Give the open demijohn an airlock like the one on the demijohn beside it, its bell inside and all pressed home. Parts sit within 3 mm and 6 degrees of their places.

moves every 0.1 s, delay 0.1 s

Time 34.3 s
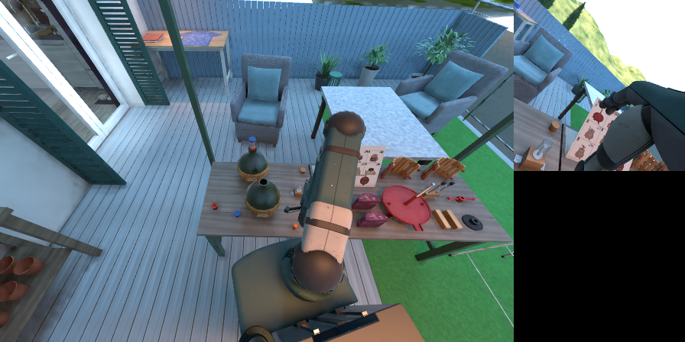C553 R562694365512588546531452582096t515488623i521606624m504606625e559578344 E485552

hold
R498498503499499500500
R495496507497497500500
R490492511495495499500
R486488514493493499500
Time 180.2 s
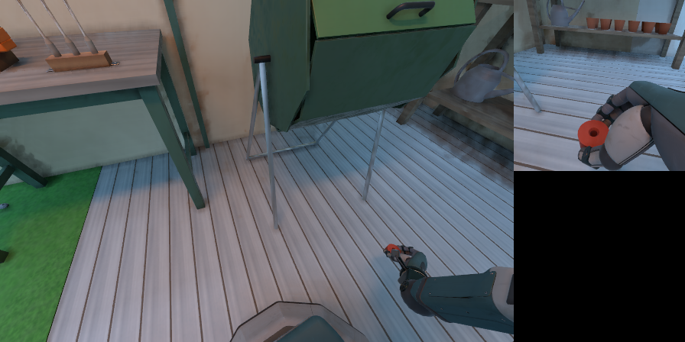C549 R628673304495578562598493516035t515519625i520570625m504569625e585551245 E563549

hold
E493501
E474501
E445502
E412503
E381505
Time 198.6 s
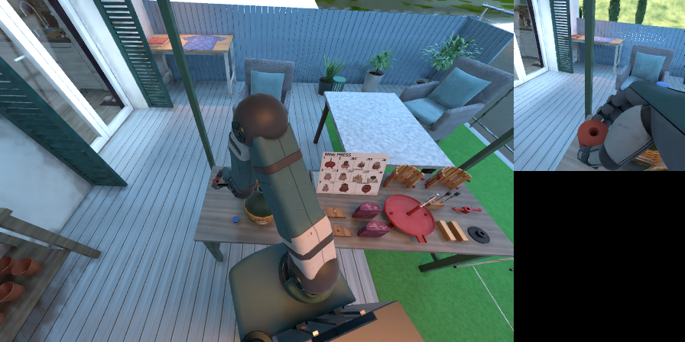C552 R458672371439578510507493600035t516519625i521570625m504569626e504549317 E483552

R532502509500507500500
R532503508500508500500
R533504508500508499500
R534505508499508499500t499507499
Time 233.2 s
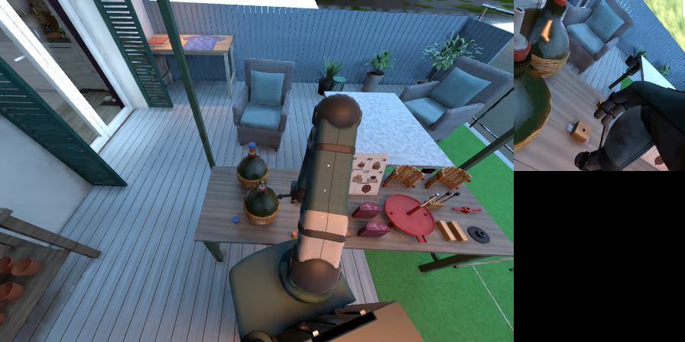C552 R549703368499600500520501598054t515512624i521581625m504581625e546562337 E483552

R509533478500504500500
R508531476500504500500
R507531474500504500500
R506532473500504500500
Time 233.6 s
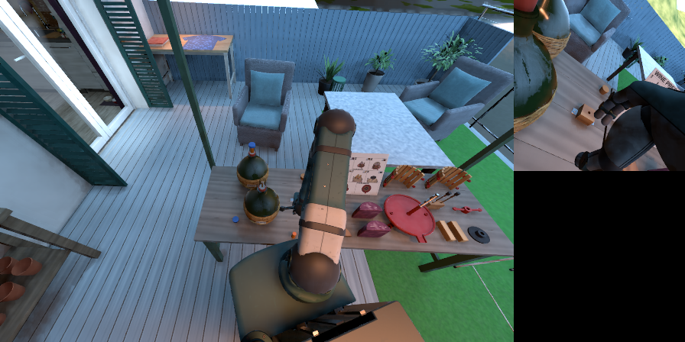C552 R552717359499600500526501597054t515512624i521581625m504581625e553577346 E483552

R505532473500504500500
R504532474500503500500
R504534478500503500500
R503536482500503500500
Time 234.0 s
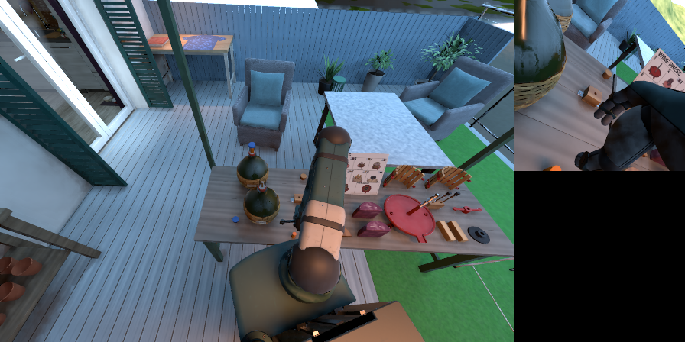C552 R554730348499600499531501595054t515512624i521581625m504581625e559595351 E483552

R503534487
R502531491500502500500
R502524495
R501517498
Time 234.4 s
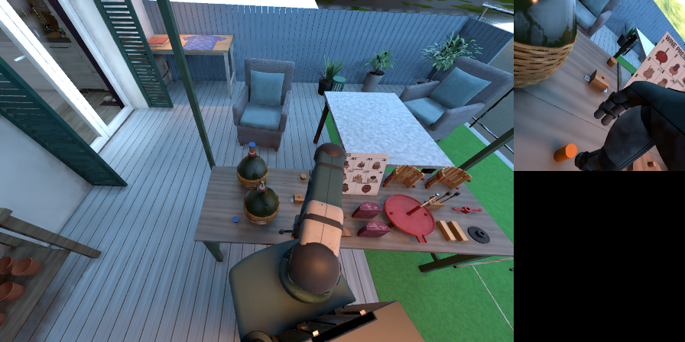C552 R555744342499600499535501594054t515512624i521581625m504581625e563613352 E483552

R501508499
hold
R500500500
R500500500
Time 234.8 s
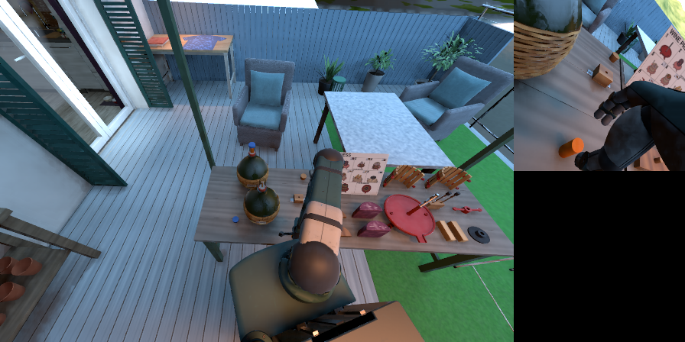C552 R555749342499600499535501594054t515512624i521581625m504581625e563617352 E483552

Rt500506500i500495500m500495500
R501503500
R501506500i500495500m500495500
R501509500t500504500i500496500m500496500
R502511500501500500500t500503500
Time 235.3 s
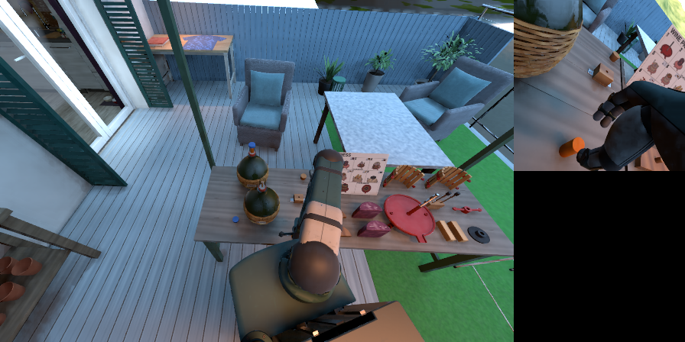C552 R555750342500600499535501594044t515517624i521576625m504576625e563619352 E483552

R502513500t500502500i500499500m500499500
R502514500t500506500i500496500m500498500
R501514501500500500500t500501500i500499500m500499500
R501514500t500504500i500497500m500498500
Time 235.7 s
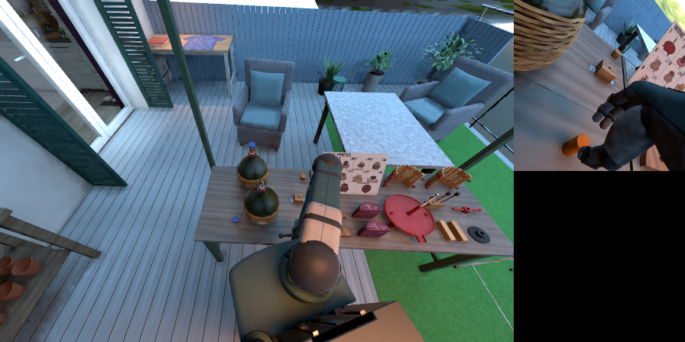C552 R556755342500600500536500593038t516520624i521573625m504573625e564624351 E483552

R500512500t499498500i500501500m500501500
R500511500m500501500
R500508500
R500506500
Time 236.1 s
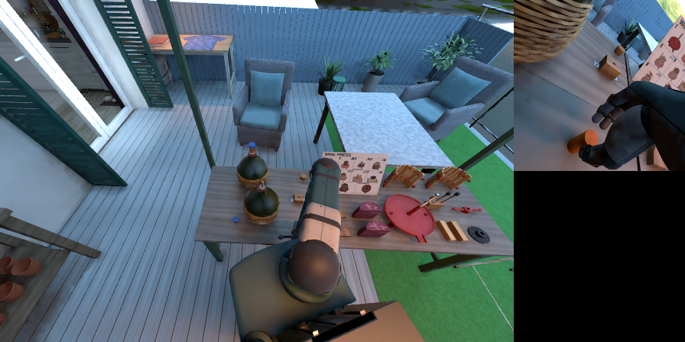C552 R556760342500600500536500593036t515521624i521572625m504573625e564629351 E483552

hold
hold
hold
R500501500
R500503499
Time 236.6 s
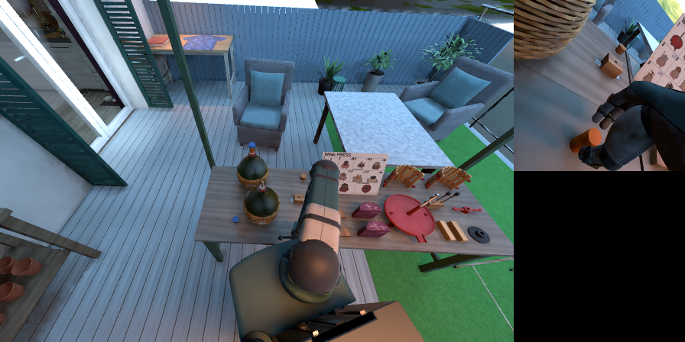C552 R556762342500600500536500593038t515520624i521573625m504573625e564630351 E483552

hold
hold
hold
Rt500505500i500496500m500495500
hold
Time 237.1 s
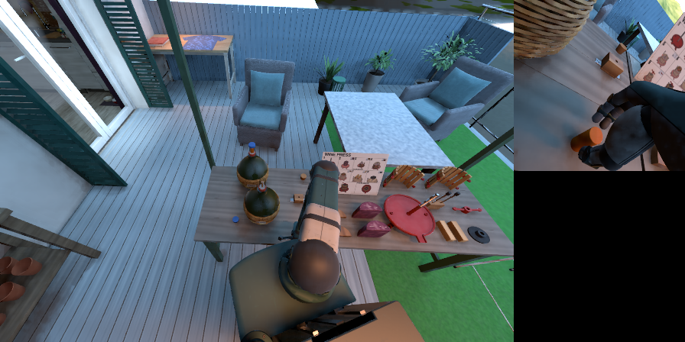C552 R556763342500600500536500593038t515520624i521573625m504573625e564631350 E483552

Ri500496500m500495500
Rt500504500i500496500m500495500
Ri500496500m500495500
Rt500504500i500496500m500495500
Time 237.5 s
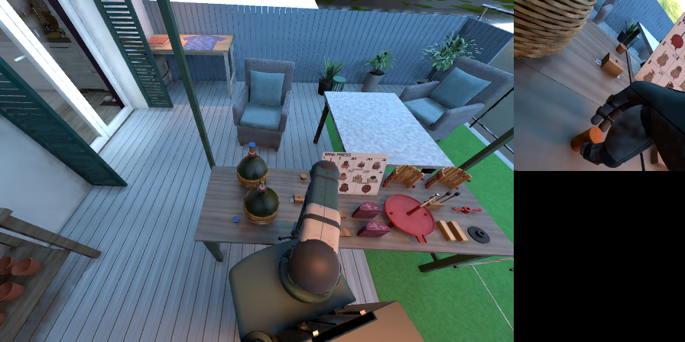C552 R556763342500600500536500593027t515525624i521568625m504567625e564631350 E483552

Rt500504500i500496500m500495500
Rt500504500i500496500m500495500
Rt500504500i500496500m500495500
Rt500499500i500501500m500499500
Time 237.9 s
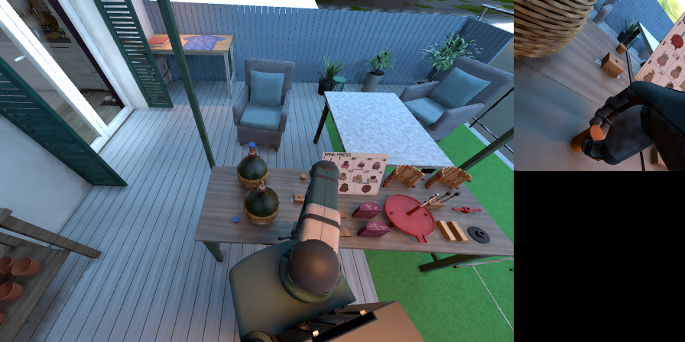C552 R556763342500600500536500593019t515529624i521564625m504562625e564631350 E483552

Rt500504499i500499499
Rt501509498i500496499m500499499
Rt501510498i500495499m500498499
Ri499494499m500496499
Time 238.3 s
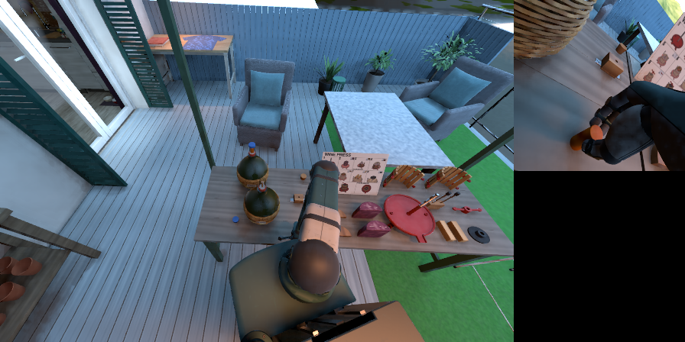C552 R556763342500600500536500593016t515530624i521563625m504561626e564631350 E483552

Ri499493498m500495498
hold
Rt500509497
R500499500
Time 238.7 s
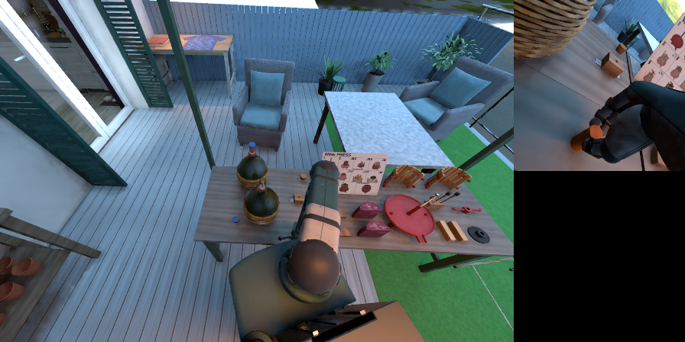C552 R556763342500600500536500593015t515531624i521562625m504559625e564631350 E483552

R500497500
R500494500
R500492500
R500489500
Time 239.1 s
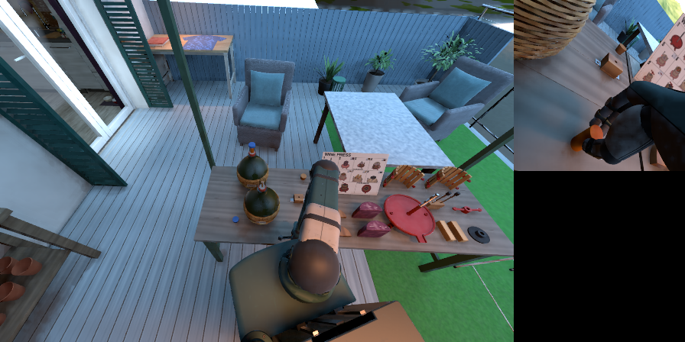C552 R556761342500600500536500593015t515531624i521562625m504559625e564630351 E483552

R499487500
R499489500
hold
R500499500
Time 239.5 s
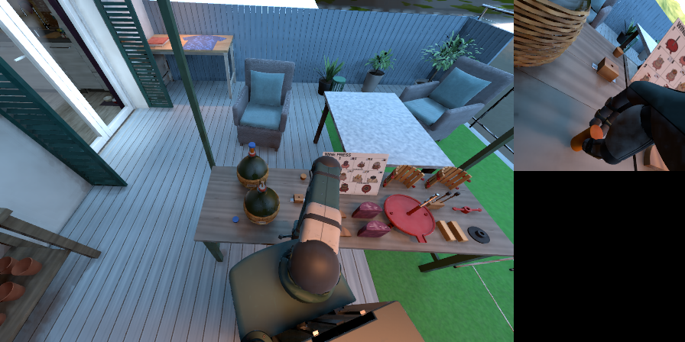C552 R556757342500600500536500593015t515531624i521562625m504559625e564625351 E483552

hold
hold
R500492500
R500484500
R499474501
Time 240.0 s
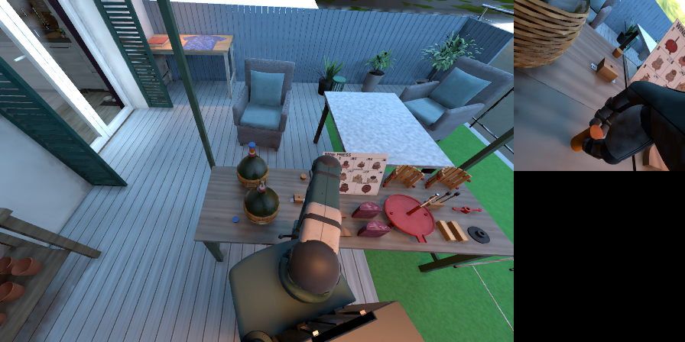C552 R556755341500600500536500593015t515531624i521562625m504559625e564624351 E483552

R499468503500499500500
R499464506
R498464508500499500500
R497464511500498500500
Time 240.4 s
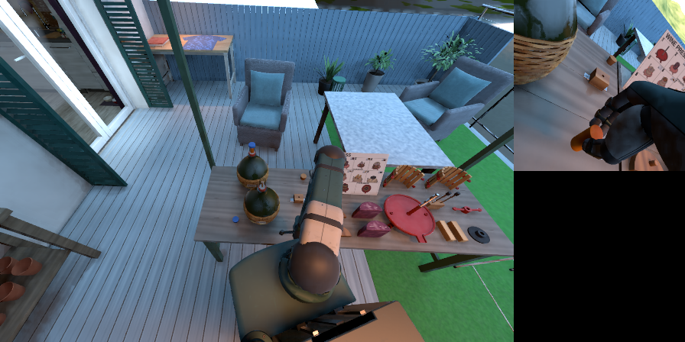C552 R556743343500600500535500594015t515531624i521562625m504559625e563612352 E483552

R497466513500497500500
R497467517500497500500t500509498m500497499
R497469520500497500500
R496470522500496500500
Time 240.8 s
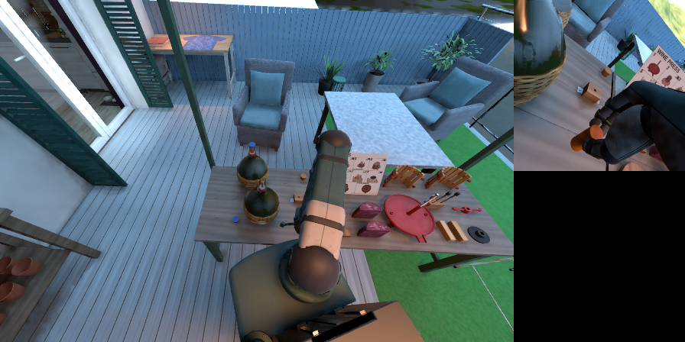C552 R555729348500600500531500595015t515531624i521562625m504559625e559594351 E483552

R495471522499496500500
R495471523500496500500
R495471523500497500500
R494470522500497500500
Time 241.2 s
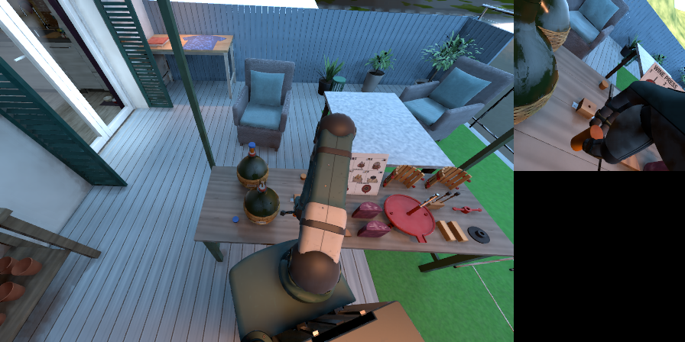C552 R553716357500600500526500597015t515531624i521562625m504559625e554577346 E483552

R494468520500497500500
R493467519500497500500
R491468518500497500500
R489469518500496500500
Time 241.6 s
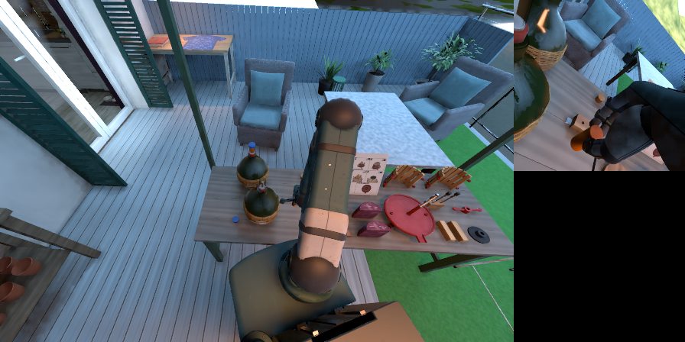C552 R551703366500600500522500598015t515531624i521562625m504559625e548563337 E483552

R488469518500496500500
R488469517500496500500
R487468516500496500500
R486468516500496500500
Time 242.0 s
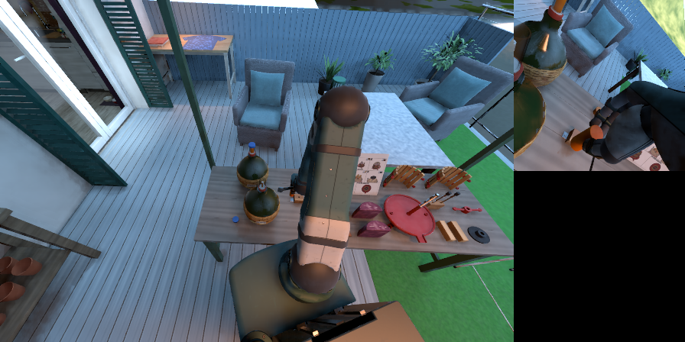C552 R546691373500600500516500599015t515531624i521562625m504559625e543551328 E483552

R483469516500495501500
R481471514500495500500
R479473513500494500500
R476474512500494500500
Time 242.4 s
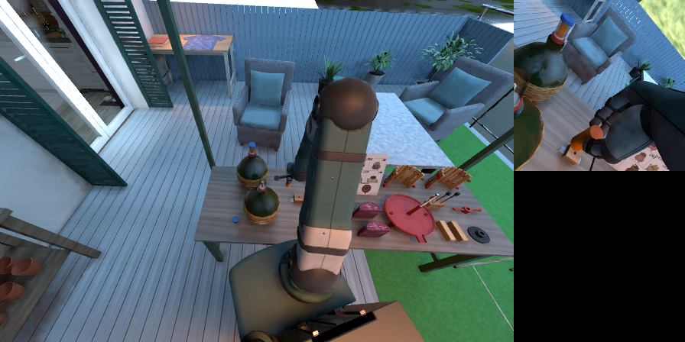C552 R540678379500600500510500600015t515531624i521562625m504559625e538543318 E483552

R473475510500493500500
R469478507500492500500
R467481504500492500500
R464486501500492501500
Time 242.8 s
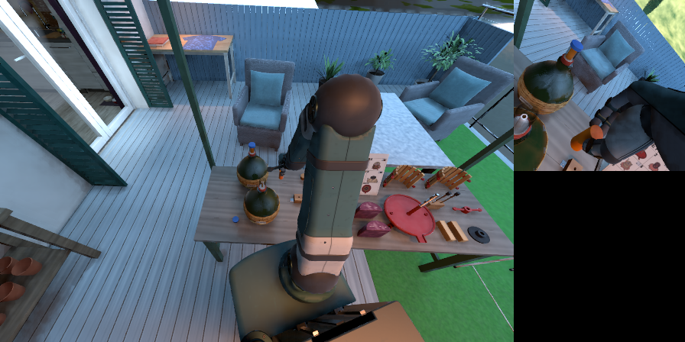C552 R530668383500600500499500600015t515531624i521562625m504559625e533539310 E483552

R463491499500491501500
R466498496500492500500
R470503495500493500500
R477506495500494501500
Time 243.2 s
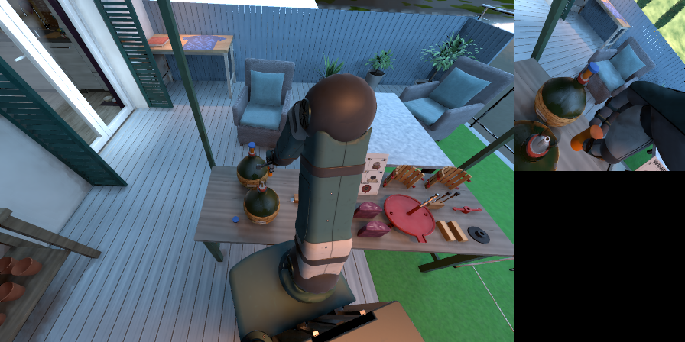C552 R516664383500600500487500599015t515531624i521562625m504559625e529537307 E483552

R483505497500496501500
R491503498
R496501499
hold
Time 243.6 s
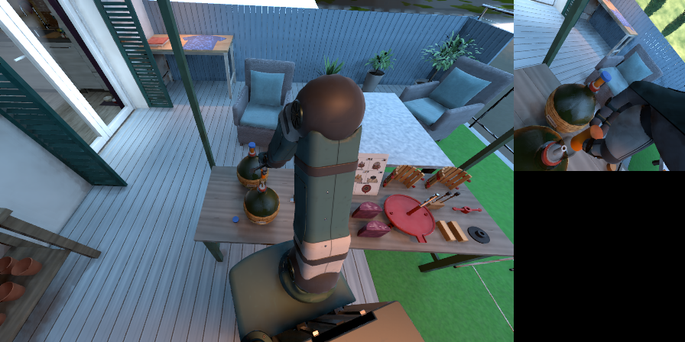C552 R509665382500600500482500598015t515531624i521562625m504559625e527538308 E483552

hold
R500504499501499500500
R499508498503499500500
R500510498504499500500
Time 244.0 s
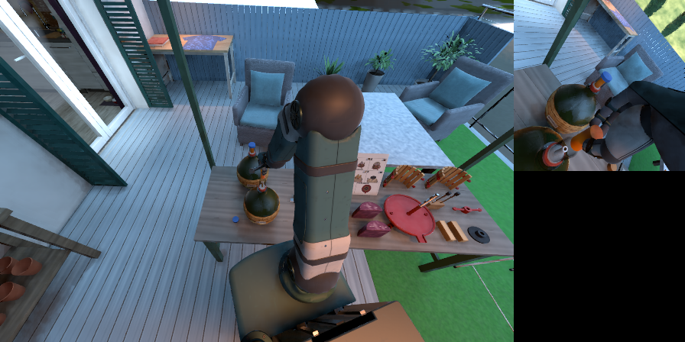C552 R509666382500600501481499598015t515531624i521562625m504559625e527538309 E483552

R500509498503499500500
R500507499502500500500
R500505500
R501503500501500500500
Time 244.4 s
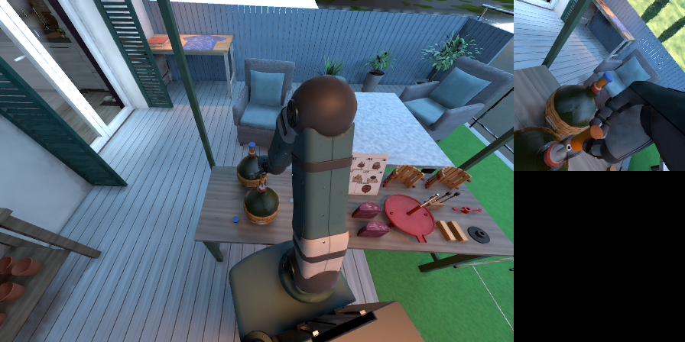C552 R509669381500600504480496598015t515531624i521562625m504559625e526540312 E483552

hold
R500500499
hold
hold
